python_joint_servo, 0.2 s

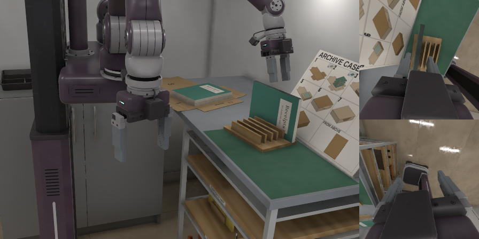R joints 88 22 2 132 0 23 -25, 71 -486 183, 0 0 -100, -89 -45 0, 94. L joints -21 55 -8 77 22 45 -65, 565 -66 202, 11 -32 -94, -95 -32 0, 43. Torso joints 791. Base. Camera -29 -1225 552, 21 90 -38, 98 -21 5
right.servo_j([1.538, 0.386, 0.040, 2.310, -0.002, 0.402, -0.433])
right.gripper.move(0.094)
left.servo_j([-0.360, 0.961, -0.135, 1.347, 0.387, 0.782, -1.132])
left.gripper.move(0.043)
torso.move(0.791)
base.move(0.000, 0.000, 0.000)

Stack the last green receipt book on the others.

left.servo_j([-0.350, 0.972, -0.110, 1.371, 0.416, 0.721, -1.171])
